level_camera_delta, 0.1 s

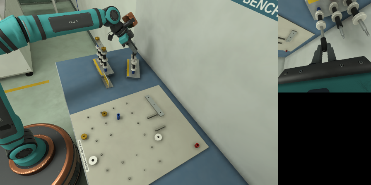R 26 499 762, 63 78 -1, 1 0 100, 16. Base. Camera 701, 7 75 65, 100 -10 0

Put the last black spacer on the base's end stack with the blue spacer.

R500505500500500500484 B500500500
